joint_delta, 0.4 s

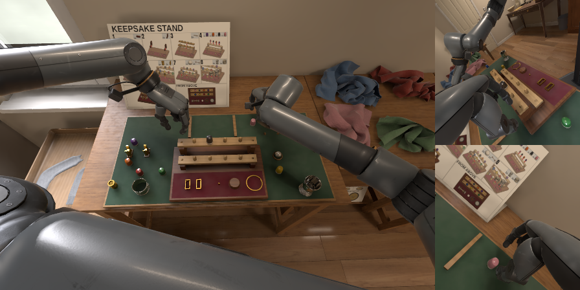R joints 48 32 -64 91 29 -59 51, 625 -1 74, 0 0 -100, 93 36 0, 23, tips 17 20 124, 26 75 125, 6 44 75, -13 41 67. L joints 46 86 -57 118 119 -58 -53, 446 229 143, -13 2 -99, -8 100 3, 16, tips 17 -24 123, 25 -68 124, 6 -43 75, -13 -40 66. Torso joints 675. Base. Head 14 58. Camera 117 18 635, 51 13 -85, 24 -97 0

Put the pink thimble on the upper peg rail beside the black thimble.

R499498499497497503501496t500503500i500495500m500500500r500499500 L407581523441578531327501t500500500i500500500m500500499r500500500 B500500500
